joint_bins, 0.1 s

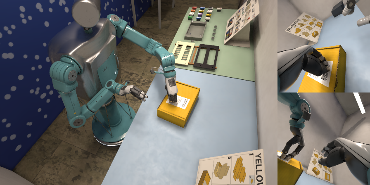R joints 5 19 -54 132 91 71 -101, 433 -129 926, 89 -15 -42, 38 -23 89, 23, tips 15 39 124, 21 82 128, 5 72 126. L joints 69 9 -55 85 49 -75 6, 560 -42 869, 0 1 -100, -60 80 1, 6, tips 15 -36 124, 21 -57 125, 4 -57 125. Torso joints 228. Base. Camera 688 -598 1590, -33 57 -75, 91 39 -11

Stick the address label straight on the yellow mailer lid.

128 128 128 128 128 128 128 62 128 128 128 128 128 128 128 128 128 128 128 128 128 128 128 128 16 128 128 128 128 128 128 128 128 128 128 128 128 128
